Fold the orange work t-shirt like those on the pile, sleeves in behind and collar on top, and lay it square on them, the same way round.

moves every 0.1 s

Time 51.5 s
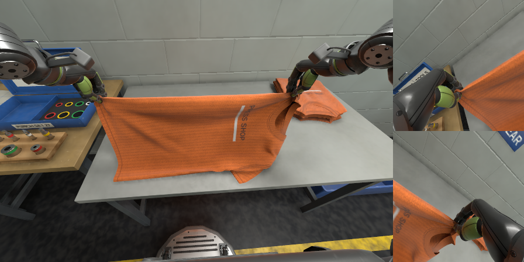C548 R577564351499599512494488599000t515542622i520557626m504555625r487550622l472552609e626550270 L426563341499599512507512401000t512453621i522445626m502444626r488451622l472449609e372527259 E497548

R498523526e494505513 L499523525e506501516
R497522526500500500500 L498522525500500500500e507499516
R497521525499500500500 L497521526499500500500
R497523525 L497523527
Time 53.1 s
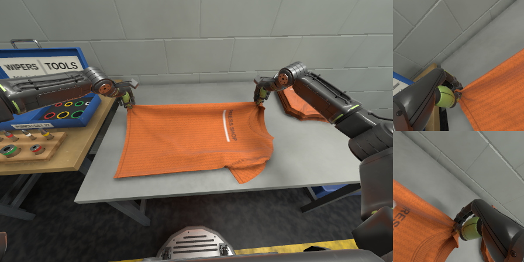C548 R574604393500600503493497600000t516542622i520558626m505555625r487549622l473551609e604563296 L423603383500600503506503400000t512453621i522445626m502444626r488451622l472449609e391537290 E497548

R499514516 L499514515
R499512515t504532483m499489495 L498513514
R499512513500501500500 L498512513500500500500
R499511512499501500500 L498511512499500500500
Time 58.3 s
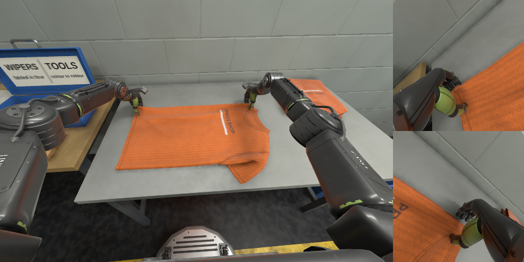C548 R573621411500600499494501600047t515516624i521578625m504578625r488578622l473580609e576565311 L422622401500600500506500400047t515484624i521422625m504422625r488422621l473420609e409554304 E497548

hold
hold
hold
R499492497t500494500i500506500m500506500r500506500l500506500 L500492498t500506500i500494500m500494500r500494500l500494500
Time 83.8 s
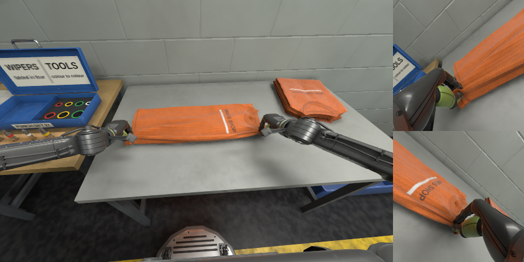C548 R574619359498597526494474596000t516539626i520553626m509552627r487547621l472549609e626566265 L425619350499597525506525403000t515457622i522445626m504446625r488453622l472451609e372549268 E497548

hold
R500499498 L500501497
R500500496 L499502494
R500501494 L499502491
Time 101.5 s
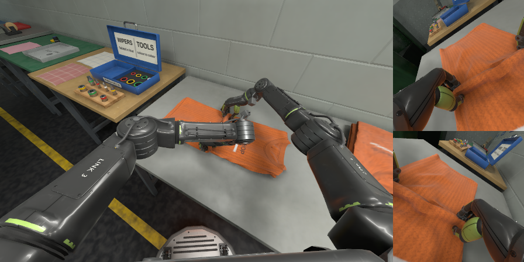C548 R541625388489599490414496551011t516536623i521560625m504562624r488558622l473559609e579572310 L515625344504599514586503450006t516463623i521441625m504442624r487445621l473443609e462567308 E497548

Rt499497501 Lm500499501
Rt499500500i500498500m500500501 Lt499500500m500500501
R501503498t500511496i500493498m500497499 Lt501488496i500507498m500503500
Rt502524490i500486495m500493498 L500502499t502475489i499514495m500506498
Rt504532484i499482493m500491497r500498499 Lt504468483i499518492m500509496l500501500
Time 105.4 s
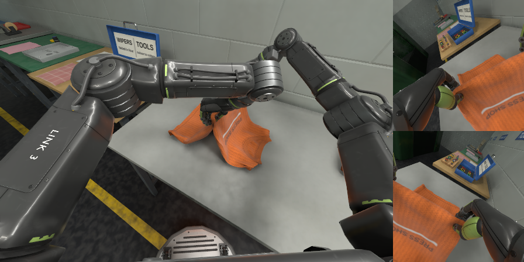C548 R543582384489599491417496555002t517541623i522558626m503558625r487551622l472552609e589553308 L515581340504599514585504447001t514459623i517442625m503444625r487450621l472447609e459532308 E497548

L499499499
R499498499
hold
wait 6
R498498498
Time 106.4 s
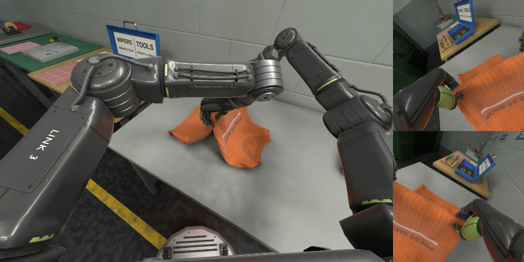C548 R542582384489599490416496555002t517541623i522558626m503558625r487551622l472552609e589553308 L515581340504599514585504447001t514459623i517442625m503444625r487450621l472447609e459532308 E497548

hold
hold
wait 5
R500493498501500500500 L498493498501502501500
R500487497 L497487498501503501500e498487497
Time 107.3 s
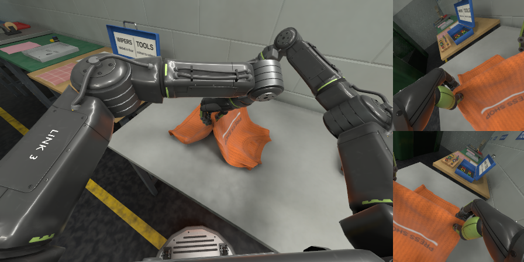C548 R542581384489599491416495555002t517541623i522558626m503558625r487551622l472552609e589553308 L515581340503599514584505446001t514459623i517442625m503444625r487450621l472447609e459532308 E497548

R499483496501501501500 L497484498501503501500e498480495
R499483496501502501500 L496484497
R500483496501503501500 L495484498501502501500
R500482496501503501500 L495483499501503501500e496484495
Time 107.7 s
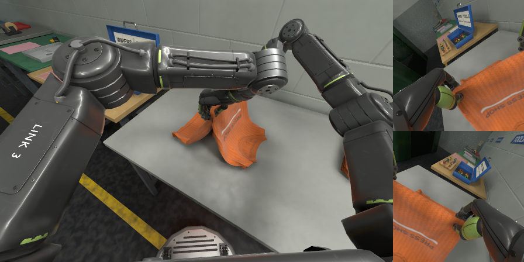C548 R543574383487599492418494557002t517541623i522558626m503558625r487551622l472552609e591551307 L513574340503599516582507443001t514459623i517442625m503444625r487450621l472447609e458525306 E497548

R499480495501503501500 L494481498501503501500e496479493
R499479494501503501500 L494479497501503501500e495481493
R499477493501504501500 L494478497501504501500
R498476493501504501500 L493477498501504501500
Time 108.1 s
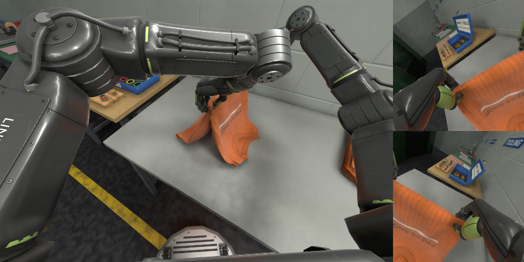C548 R543566381485599495421491561002t516541623i522558626m503558625r487551622l472552609e593548305 L511566340502599517579509439001t514459623i517442625m503444625r487450621l472447609e455517303 E497548

R498475492501505501500 L491475498501505501500e491481492
R498475491501506502500 L489474497501506502500e489476489
R497474489501506502500 L488474496502506502500e487478489
R496473488502507502500r500499499 L487475496502507501500e484483491
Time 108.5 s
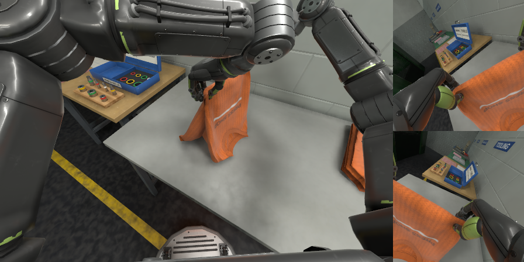C548 R542556378482598497427488567002t516542623i522558626m503558625r487551622l472552609e596545303 L507556339501598519573512433001t514459623i517442625m503444625r487450621l472447609e450508299 E497548

R494474487502508502500t504533481 L484475497501508501500e481479487
R494475486502509501500 L481474497501509502500e479473481
R492475484501510501500 L478474497502510502500e475475480
R491475483502511502500 L477475497502510502500e471483484
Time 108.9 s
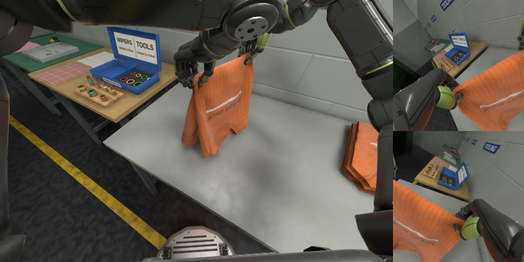C548 R540545372480598503437485576002t516542623i522558626m503558626r487551622l472552609e600541300 L500545338501598521563515424001t515459623i517442625m503444624r487450621l472447609e440498292 E497548

R489476482502511502500 L475476498502511501500
R487477481502511501500 L474478499502512501500
R486480480502512501500 L474480499502512501500
R486480479502512501500 L475481499502511501500
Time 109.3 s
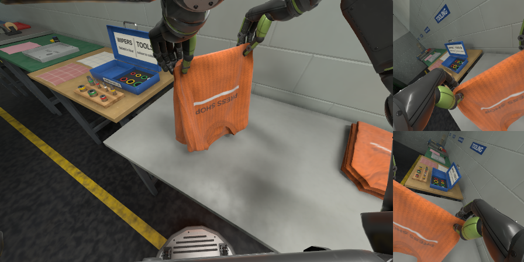C548 R535536365479597510451481585001t515542623i522558626m503558626r487551622l472552609e603537298 L489536338503597523549519415001t515459623i517442625m503444624r487450621l472447609e425496288 E497548

R487482478501511501500 L477482498502511501500
R487483478501511501500 L479483497502511501500
R487485479502511501500 L480485498502511501500
R487487481502510500500e497485498 L481488499502510501500l500501500
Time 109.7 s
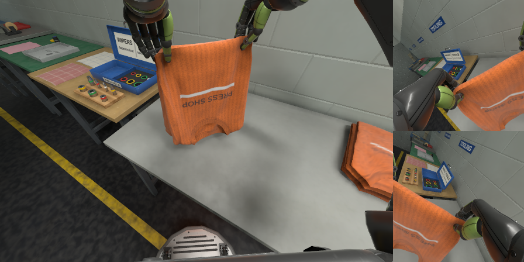C548 R530529357479597516466478592001t515542623i523558626m503558626r487551622l472552609e603532297 L481529338506597525534522408000t515459623i517442625m503445624r487450621l472447609e412498284 E497548

R488489482501509500500 L482490498501509500500
R489489483501509500500l500499500 L484491498501509500500
R490491484501509500500 L485492498502509500500
R491492485501508500500 L486492498502508500500i503523490
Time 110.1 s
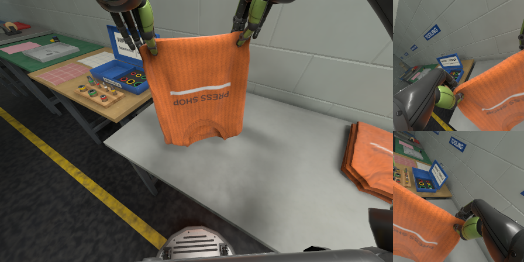C548 R525525350482596520479476595001t515542623i523558626m503558626r487551622l472552609e601526297 L474526338509596526521524405000t516459623i517442625m503445624r487450621l472448609e402501280 E497548

R491493486501507500500 L488493498501507500500
R491494486501506500500 L490494499501506500500
R492495488500506500500 L491495499501506500500r500501500
R493496489500506500500 L492495499500506500500t503468482
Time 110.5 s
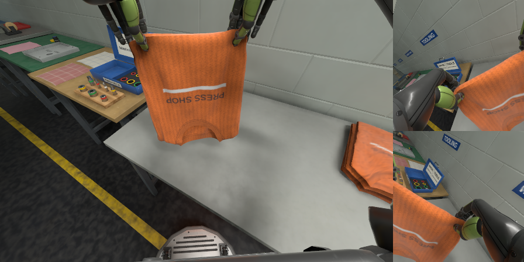C548 R522523345483596523488475596001t515542623i523558626m503558626r487551622l472552609e597522297 L470524338511596527512526404000t517459623i519442626m503445625r487450621l472448609e396505278 E497548

R493496489501505500500 L493496499500505500500
R493496490501504500500 L493496498501504500500
R496498493500503500500 L496497498501503500500
hold
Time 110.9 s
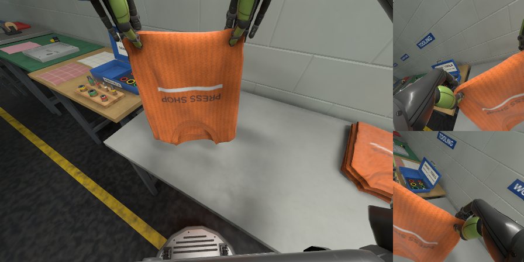C548 R519522342485596525495474596001t515542623i523558626m503558626r487551622l472552609e595519298 L467523338513596527505526404000t517459623i519442626m503445625r487450621l472448609e393507276 E497548

hold
hold
hold
hold
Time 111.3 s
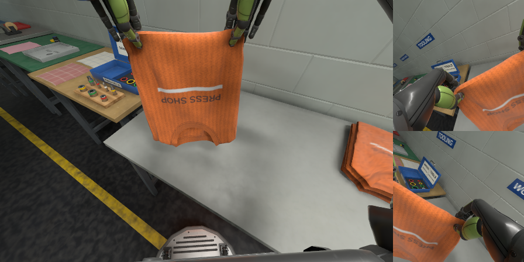C548 R519522341485596525495474597001t515542623i523558626m503558626r487551622l472552609e595519298 L467523338513596527505526404000t517459623i519442626m503445625r487450621l472448609e393507276 E497548

L501499498
L502499498
hold
R501499499
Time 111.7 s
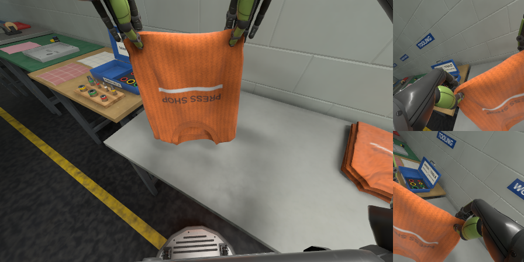C548 R519522341485596525495474597001t515542623i523558626m503558626r487551622l472552609e595519298 L467523338513596527505526404000t517459623i519442626m503445625r487450621l472448609e393507277 E497548

hold
hold
hold
hold
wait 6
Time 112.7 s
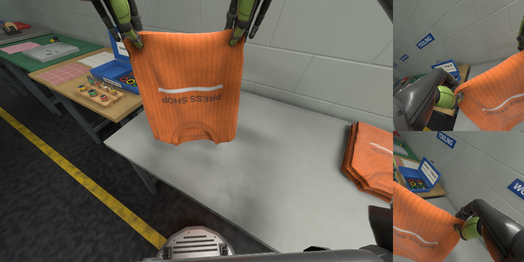C548 R519522342485596525495474597001t515542623i523558626m503558626r487551622l472552609e595519298 L467523338513596527505526404000t517459623i519442626m503445625r487450621l472448609e393507277 E497548

B499498497
B498492490
L501498498 B496484479
B493476467
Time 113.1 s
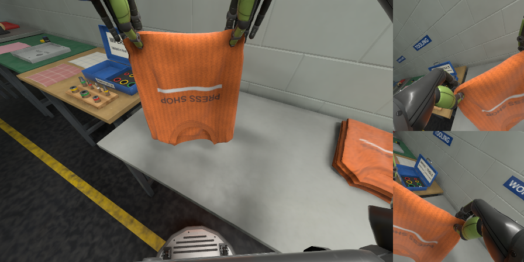C548 R520522341486596525495474597001t514542623i523558626m503558626r487551622l472552609e594519299 L468523338513595527505526404000t517459623i519442626m503445625r487450621l472448609e393507275 E497548

B490468456
B488461446
B486456439
B483451432
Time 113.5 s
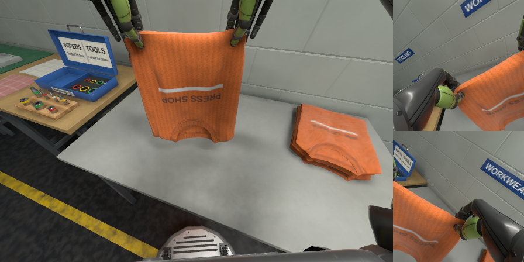C548 R520522341485596525495474597001t514542623i523558626m503558626r487552622l472552609e596519297 L468523338513596527505526404000t517458623i519442626m503445625r487450621l472448609e394506276 E497548

B482447427
B481445423
B481444422
B480444421
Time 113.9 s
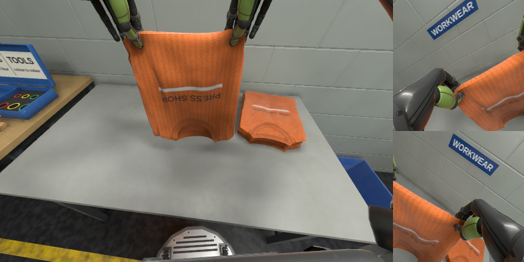C548 R519522341485596525495474597001t514542623i523557626m503558626r487552622l472552609e589519301 L467523338513596527505526404000t518458623i519442626m503445624r487450621l472448609e388507273 E497548

B481445423
B482447426
B484451432
Lt502468482m501510496 B486457440
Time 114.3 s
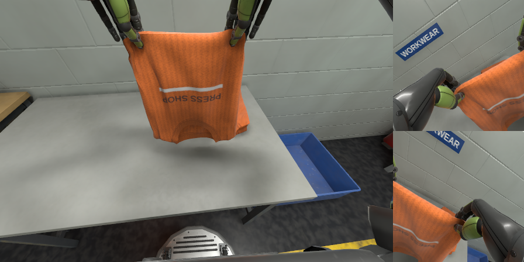C548 R519522341485596525495474597001t513542623i523557626m503558626r487552622l472552609e594519298 L467522338512596527505526404000t518458623i519442626m503445624r487450621l472448609e392507276 E497548

B488463448
Li500524490 B490469457
Lm502510495 B493476467
Lt501467482m502510495 B496485479
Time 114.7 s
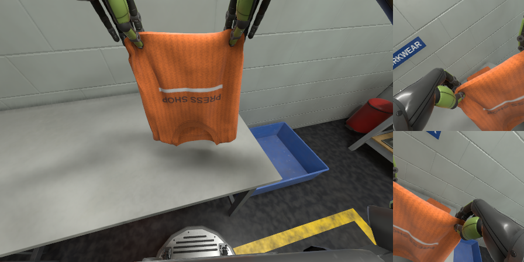C548 R519522342485596525495474596001t513542622i523557626m503559626r487552622l472552609e592519299 L467522338512596527505526404000t520458623i522442626m504447624r487450621l472448609e391507276 E497548

Li498525489m501510495r500501500l500501500 B498493490
Li497525489
hold
Lt501467481
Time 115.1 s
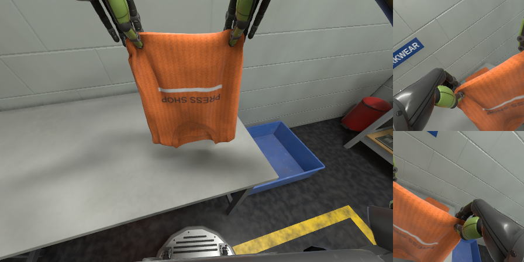C548 R519522342485596525495474597001t513542622i523557626m503559626r487552622l472552609e595519298 L467523338513596527505526404000t519457623i520441626m503448624r487451621l472449609e393507276 E497548

Lr500501500
Li499526488
hold
hold
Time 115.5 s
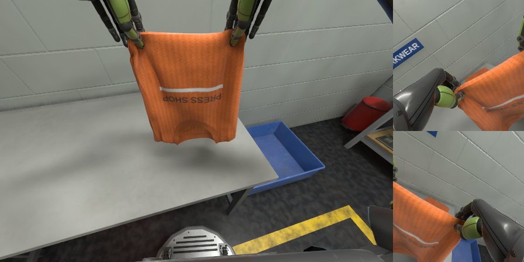C548 R519522342485596525495474597001t513542622i523557626m503559626r487552622l472552609e595519298 L467523338513596527505526404000t520457623i521441626m503448624r487452621l472449609e393507277 E497548

Lm502509496l501501500
hold
hold
Lt501467481
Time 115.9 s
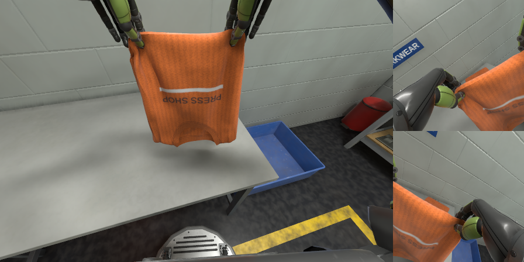C548 R519522342485596525495474597001t513542622i523557626m503559626r487552622l472552609e595519298 L467523338513596527505526404000t520457623i521441626m504448625r487452621l473450609e393507277 E497548

hold
hold
hold
hold
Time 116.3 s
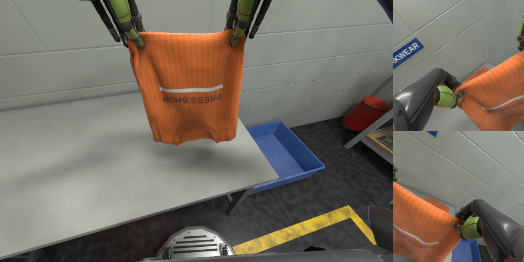C548 R519522342485596525495474597001t513542622i523557626m503559626r487552622l472552609e595519298 L467523338513596527505526404000t520457623i521441626m504449625r487452621l473450609e393507277 E497548

hold
hold
hold
hold
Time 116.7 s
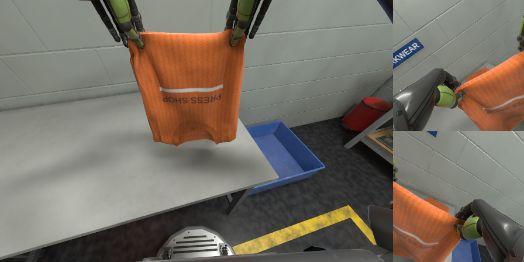C548 R519522342485596525495474597001t513542622i523557626m503559626r487552622l472552609e595519298 L467523338513596527505526404000t520457623i521441626m504449625r487452621l473450609e393507277 E497548

hold
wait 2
B503500501
B512501503
B525502506
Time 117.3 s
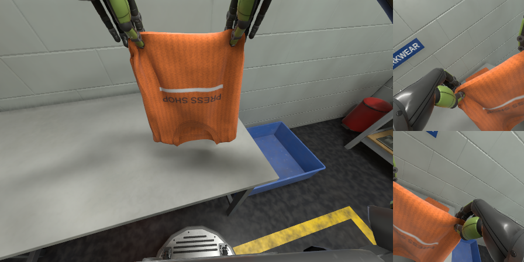C548 R519522342485596525495474596001t513542622i523557626m503559626r487552622l472552609e595519299 L467522338513595527505527404000t520457623i521441626m504448625r487452621l473450609e393507278 E497548

B535503508
B537504508
B531503507
B517502504
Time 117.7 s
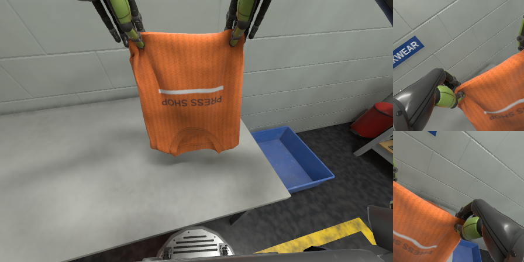C548 R519523342485596524495475597001t513542622i523557626m503559626r487552622l472552609e595519296 L467523338513596526505525403000t520457623i521441626m504448625r487452621l473450609e394507275 E497548

hold
hold
hold
hold
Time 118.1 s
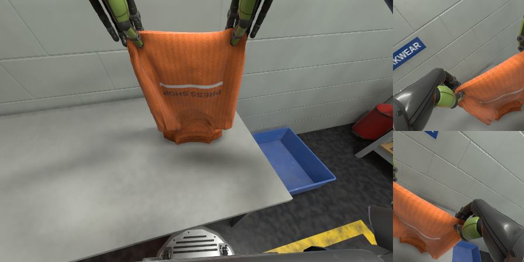C548 R519521341485595526495473596001t513542622i523557626m503559626r487552622l472552609e595519299 L467522337513595528505527404000t520457623i521441626m504448625r487452621l473450609e393507277 E497548

hold
hold
hold
hold
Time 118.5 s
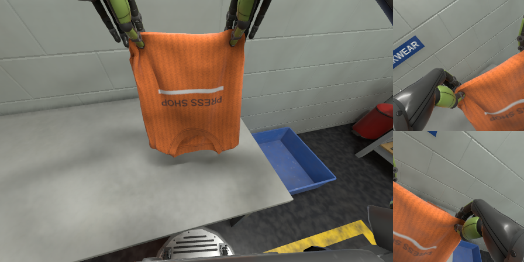C548 R519523342485596524495475597001t513542622i523557626m503559626r487552622l472552609e595519297 L467523338513596526505526404000t520457623i521441626m504448625r487452621l473450609e393507276 E497548

hold
R500499498
hold
L500500501
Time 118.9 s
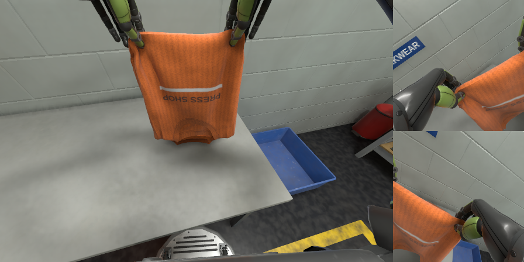C548 R519522342485596525495474597001t513542622i523557626m503559626r487552622l472552609e595519298 L467523338513596527505526404000t520457623i521441626m504448625r487452621l473450609e393507277 E497548

hold
R500503498e500505500 L500503498e500505500
R500511498e500513500 L500511497e500513500
R501519499e500520500 L500519498e500520500
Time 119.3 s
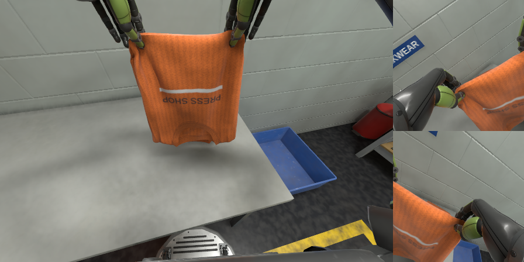C548 R519523341485596525495474597001t513542622i523557626m503559626r487552622l472552609e595519298 L467523338513596527505526404000t520457623i521441626m504448625r487452621l473450609e393507277 E497548

R501521499e500523500 L500522499e500522501
R500519499e499521500 L500519499e501521501
R500513499e499515500 L500512499e501515500
hold
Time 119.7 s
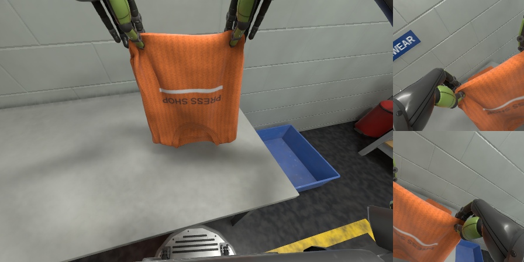C548 R519523342485596525495474597001t513542622i523557626m503559626r487552622l472552609e595519298 L467523338513596527505526404000t520457623i521441626m504448625r487452621l473450609e393507277 E497548

hold
hold
L500500499
hold
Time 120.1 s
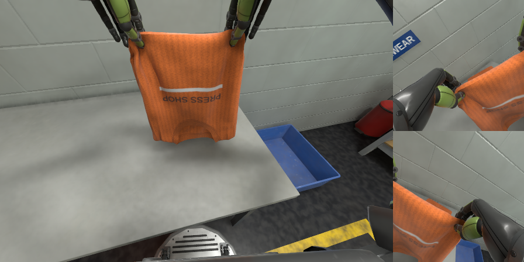C548 R519522342485596525495474597001t513542622i523557626m503559626r487552622l472552609e595519298 L467523338513596527505526404000t520457623i521441626m504448625r487452621l473450609e393507277 E497548

hold
hold
hold
hold
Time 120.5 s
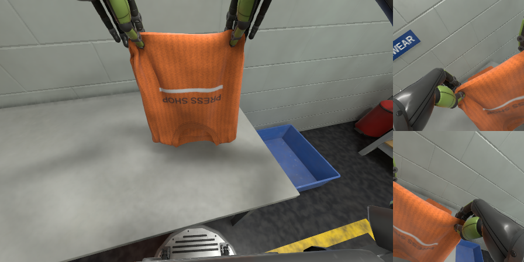C548 R519522342485596525495474597001t513542622i523557626m503559626r487552622l472552609e595519298 L467523338513596527505526404000t520457623i521441626m504448625r487452621l473450609e393507277 E497548

hold
hold
hold
hold
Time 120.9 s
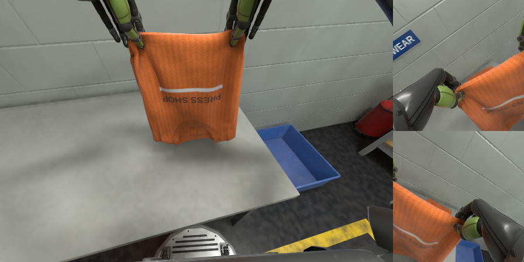C548 R519523342485596525495474597001t513542622i523557626m503559626r487552622l472552609e595519298 L467523338513596527505526404000t520457623i521441626m504449625r487452621l473450609e393507277 E497548

hold
hold
hold
hold
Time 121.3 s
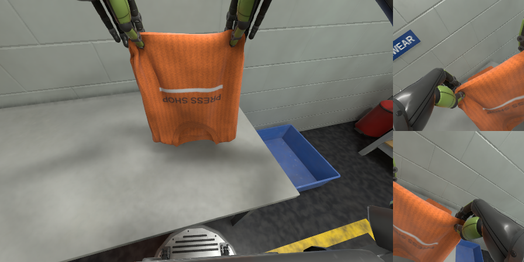C548 R519522342485596525495474597001t513542622i523557626m503559626r487552622l472552609e595519298 L467523338513596527505526404000t520457623i521441626m504449625r487452621l473450609e393507277 E497548

hold
hold
hold
hold
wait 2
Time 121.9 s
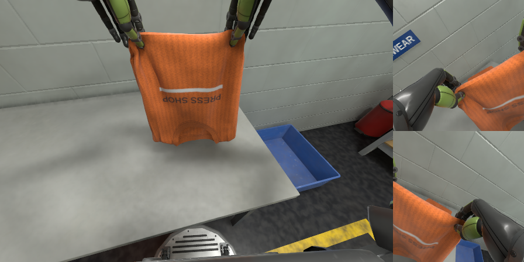C548 R519523342485596525495474597001t513542622i523557626m503559626r487552622l472552609e595519298 L467523338513596527505526404000t520457623i521441626m504449625r487452621l473450609e393507277 E497548

R500504497 L500503498
R500509496 L500508498
R500511496 L500511498
R500511497 L500511498499500500500
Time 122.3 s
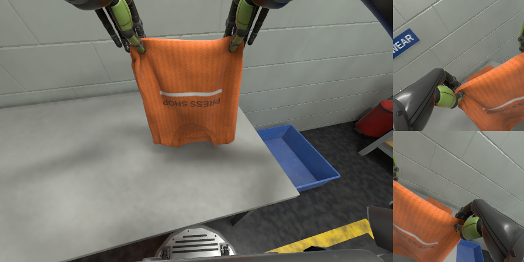C548 R519525341485596525495474597001t513542622i523557626m503559626r487552622l472552609e596521298 L467525338513596527505526404000t520457623i521441626m504449625r487452621l473450609e392508277 E497548

R501511498 L500511498
R501511499 L500511499
R500512503 L500511504
R499512509 L499512510
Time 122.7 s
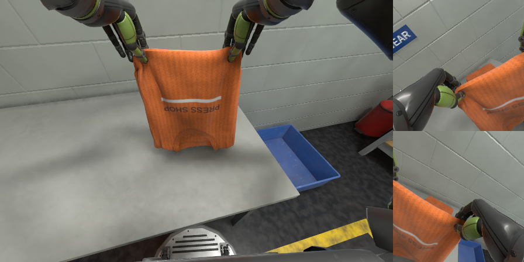C548 R519531341485596525495474597001t513542622i523557626m503559626r487552622l472552609e597524299 L467531338513596526505526403000t520457623i521441626m504449625r487452621l473450609e391510278 E497548

R499510517 L498511517
R499508523 L498510523
R499507526 L499509526
R499506527 L500507527e506505510
